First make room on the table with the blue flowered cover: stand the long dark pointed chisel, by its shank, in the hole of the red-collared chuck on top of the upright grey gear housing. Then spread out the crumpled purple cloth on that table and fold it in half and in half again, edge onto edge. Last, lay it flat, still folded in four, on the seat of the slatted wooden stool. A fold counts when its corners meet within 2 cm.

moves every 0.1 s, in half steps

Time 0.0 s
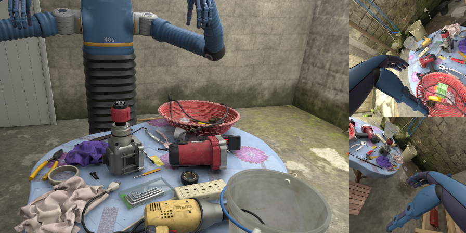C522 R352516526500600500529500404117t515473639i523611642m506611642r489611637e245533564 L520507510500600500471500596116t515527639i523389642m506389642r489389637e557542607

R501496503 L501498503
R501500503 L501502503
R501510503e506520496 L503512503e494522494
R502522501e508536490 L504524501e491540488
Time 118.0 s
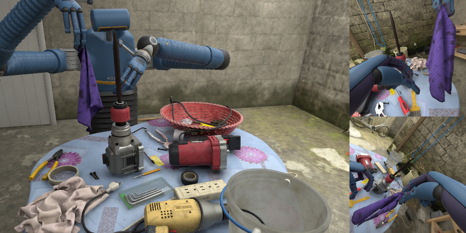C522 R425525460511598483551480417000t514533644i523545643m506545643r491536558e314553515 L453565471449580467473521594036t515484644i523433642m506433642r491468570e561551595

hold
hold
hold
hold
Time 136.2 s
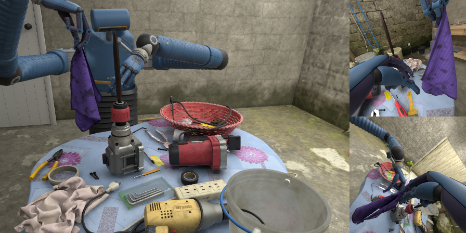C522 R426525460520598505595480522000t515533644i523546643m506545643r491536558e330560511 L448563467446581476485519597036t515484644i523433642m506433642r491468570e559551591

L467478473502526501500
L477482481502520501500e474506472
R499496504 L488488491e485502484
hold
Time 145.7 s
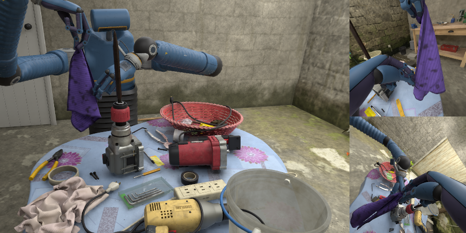C522 R425525460520598505595480522000t515533644i523546643m506545643r491536558e330560511 L438567464441581497515514598000t513461643i526456643m505455642r491466560e550557581

Lm500510495r500499498
Lr500498498
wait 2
R499498502501504498500 L503494503501498498500
R497502501501508498500 L506490506499494496500
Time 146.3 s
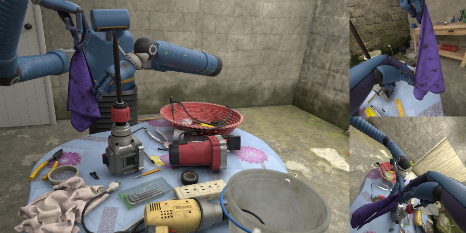C522 R425525460520598505595479522000t515533644i523546643m506545643r491536558e329560511 L438567464441581497515514598000t514461643i526456643m505455642r491464557e550557581

R494506498499518497500 L511484510497490490500e504472508
R491508495497528497500 L516480514497484484500
R488514493498538495500 L521472518497478480500
R486520493498544493500 L524472521496474477500
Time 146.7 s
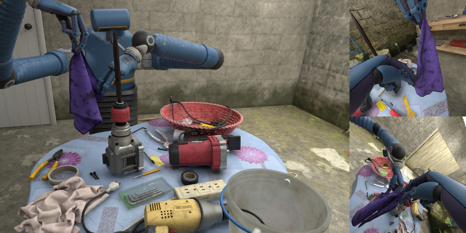C522 R424528459523597499597477503000t515533644i523545643m506545643r491536558e322564512 L442563466451587489504515599000t514461643i526456643m505455642r491464557e551547584

R484524490498548493500 L528470523494472475500
R487524489498550493500 L528466523495472473500
R487526489496550492500 L527464520496472471500
R486528486496548494500e450522514 L525462520494470470500
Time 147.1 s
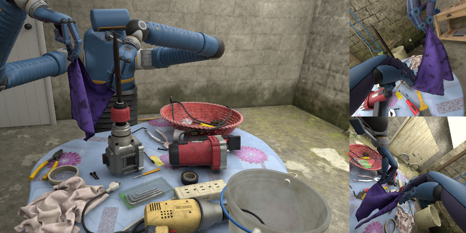C522 R421533456526596491592473472000t515533644i523545643m506545643r491536558e310571515 L449558469469593479489519598000t514461643i526456643m505455642r491464557e551535588

R485532484498548495500 L523460519494468470500
R485532484498550493500 L522456521494466468500e463430497
R486534484496546492500 L519458518496468469500e458436493
R488530487496540494500 L516462514495472473500e458446491
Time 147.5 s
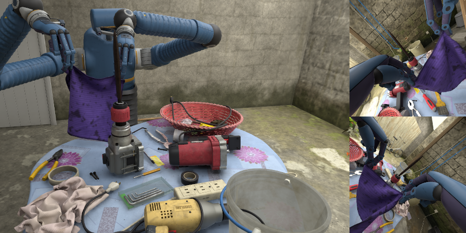C522 R417541451525595479572467439000t515533644i523545643m506545643r491536558e301574518 L456549473499595470470528591000t514460643i526456643m505455642r491464557e545520589

R493520491497530497500 L513472511497478480500
R496510494499522497500 L509478510499484485500
R499504497500512500500 L506486506499492491500
hold
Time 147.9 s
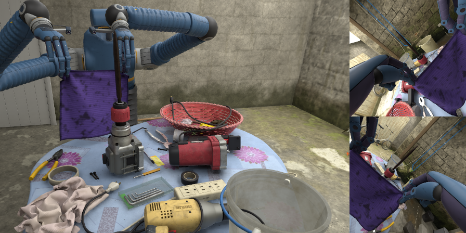C522 R416545448522594474560465428000t515533644i523545643m506545643r491536558e299576518 L458545474513594469462534586000t514460643i526456643m505455642r491464557e540513589

hold
hold
hold
hold
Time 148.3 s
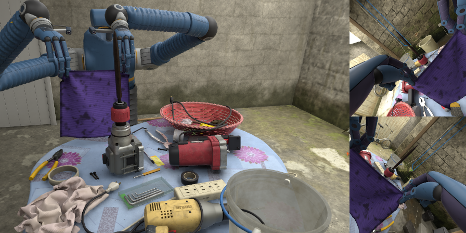C522 R416545448522594474560466428000t515533644i523545643m506545643r491536558e299575518 L458545474513594468463534586000t514460643i526456643m505455642r491464557e540513589

R505496504 L503498503
hold
L503496503
hold
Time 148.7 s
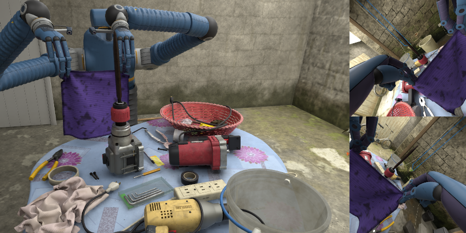C522 R416545448522594474560466428000t515533644i523545643m506545643r491536558e299575518 L458545474513594468463534586000t514460643i526456643m505455642r491464557e540513589

hold
hold
hold
hold
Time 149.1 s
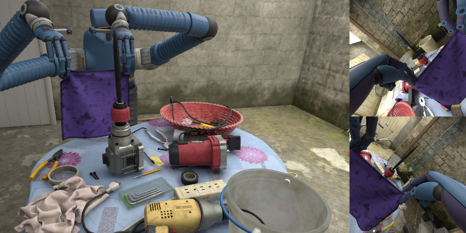C522 R416545448522594474560466428000t515533644i523545643m506545643r491536558e299575518 L458545475513594468463534586000t514460643i526456643m505455642r491464557e540513589

hold
hold
hold
hold
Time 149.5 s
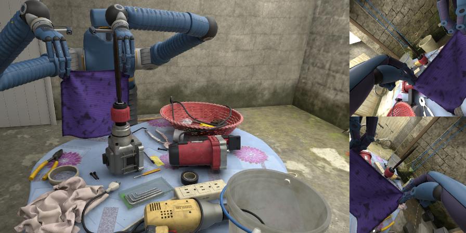C522 R416545448522594474560466428000t515533644i523545643m506545643r491536558e299575518 L458545475513594468463534586000t514460643i526456643m505455642r491464557e540513589

hold
hold
hold
hold
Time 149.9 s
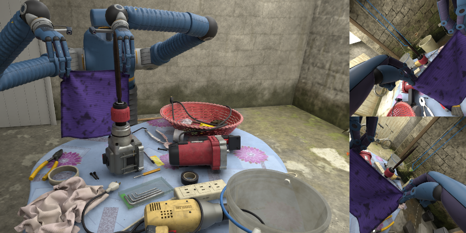C522 R416545448522594474560466428000t515533644i523545643m506545643r491536558e299575518 L458545475513594468463534586000t514460643i526456643m505455642r491464557e540513589

hold
hold
hold
hold
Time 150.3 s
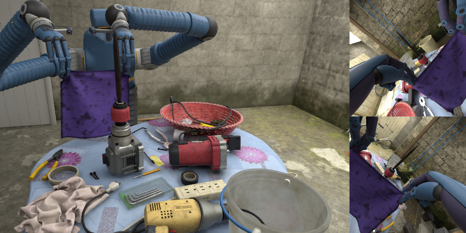C522 R416545448522594474560466428000t515533644i523545643m506545643r491536558e299575518 L458545475513594468463534586000t514460643i526456643m505455642r491464557e540513589

hold
hold
hold
hold
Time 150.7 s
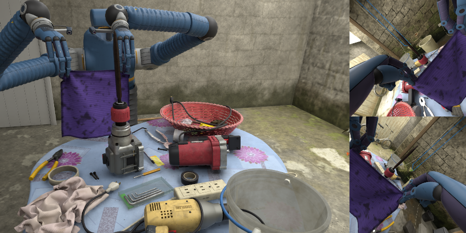C522 R416545448522594474560466428000t515533644i523545643m506545643r491536558e299575518 L458545475513594468463534586000t514460643i526456643m505455642r491464557e540513589

hold
hold
hold
hold
hold
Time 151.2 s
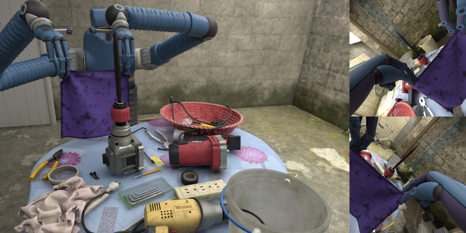C522 R416545448522594474560466428000t515533644i523545643m506545643r491536558e299575518 L458545475513594468463534586000t514460643i526456643m505455642r491464557e540513589

hold
hold
hold
hold
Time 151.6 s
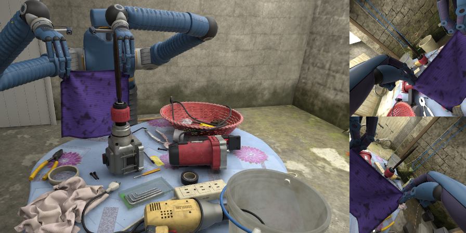C522 R416545448522594474560466428000t515533644i523545643m506545643r491536558e299575518 L458545475513594468463534586000t514460643i526456643m505455642r491464557e540513589

hold
hold
hold
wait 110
R506496494498500499500 L506498494
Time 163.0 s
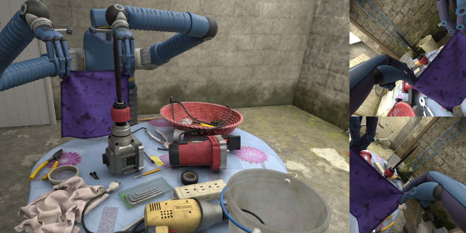C522 R416545448522594474560466428000t515533644i523545643m506545643r491536558e299575518 L458545475513594468463534586000t514460643i526456643m505455642r491464557e540513589

R512496483 L514498484499500497500
R522500470497500497500 L524500470497498497500
R530500458495502496500 L530500458494498498500e496514488
R534500448495502496500 L535502449494500498500e495516485
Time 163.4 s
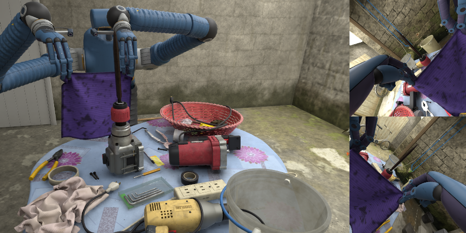C522 R420546442524593472559463428000t515533644i523545643m506545643r491536558e304576517 L463546468515593467462536585000t514460643i526456643m505455642r491464557e540515588

R536498447495500496500 L536500447494500498500e493520483
R535500449495500496500 L536500447494500498500e493520483
R532504452493502495500 L535504451492500497500
R526506465 L527508465
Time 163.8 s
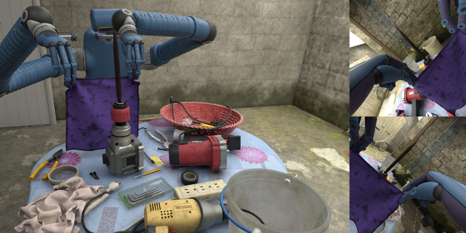C522 R427547431526592470558460429000t515533644i523545643m506545643r491536558e312576514 L469547457516592464463539584000t514460643i526456643m505455642r491464557e539517585

R512518483496500499500 L514518484496500499500
R500530506496500499500e488526504 L498530506496500499500
R487538523 L487538523
R481542534 L481542534e510522497
